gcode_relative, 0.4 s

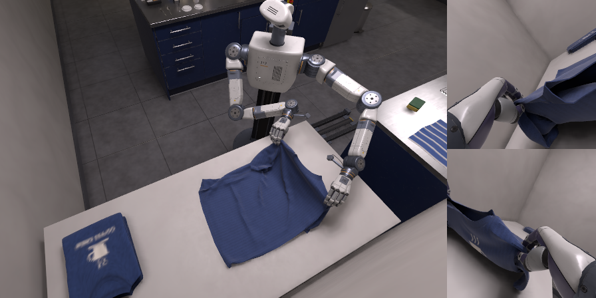R 462 129 140, 64 -1 -77, 72 -36 60, 0, tips 16 51 119, 19 61 126, 3 56 125, -12 52 122, -27 55 109. L 737 392 140, 60 -23 -77, -72 28 -64, 0, tips 14 -49 120, 19 -58 126, 4 -59 125, -12 -52 122, -27 -54 109. Base. Camera 1310 64 1183, -56 -17 -81, -28 96 0

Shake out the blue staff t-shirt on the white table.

T1 G91 G1 X0.2 Y-0.3 Z-0.3
M100 (base) -59.5 64.7 0.0
